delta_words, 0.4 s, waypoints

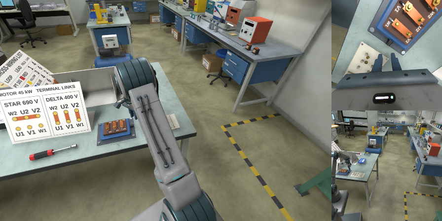R -187 634 636, 0 100 0, -83 0 55, 23. Base. Camera 723, 0 68 73, 100 0 0

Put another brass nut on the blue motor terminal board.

R right 51 down 32 away 27 ccw 45 B500500500
